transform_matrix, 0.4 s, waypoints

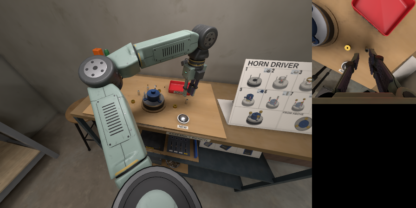R 666 -158 101, 0 -1 -100, 43 -90 1, 26. Base. Camera 238 1 437, 71 1 -70, 2 -100 0
matrix: 0.904 0.429 0.002 0.666 0.429 -0.903 -0.005 -0.158 0.000 0.005 -1.000 0.101; gripper: 0.026
base: 0.000 0.000 0.000

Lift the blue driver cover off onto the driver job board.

matrix: 0.815 0.579 0.000 0.667 0.579 -0.815 0.002 -0.096 0.001 -0.002 -1.000 0.139; gripper: 0.030
